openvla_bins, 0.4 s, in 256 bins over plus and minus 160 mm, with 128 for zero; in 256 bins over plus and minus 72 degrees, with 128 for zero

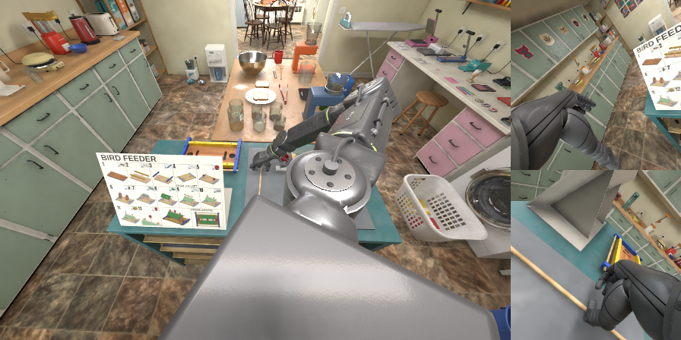R 22 4 782, 0 62 79, -100 -6 5, 9, tips 14 24 91, 14 55 91, 6 36 62, -8 34 55, -17 33 50. L -502 210 296, -19 45 87, 68 70 -22, 81, tips 13 10 103, 18 -89 104, 3 -90 105, -11 -90 102, -24 -88 86. Base. Head -60 52. Camera 675, 0 -61 -79

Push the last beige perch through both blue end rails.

116 127 129 129 127 126 30 128 128 128 128 128 128 128 128 128 128 128 128 128 128 128 128 128 128 128 128 128 255 128 128 128 128 128 128 128 128 128 128 128 128 128 128 128 124 129 126 128 128
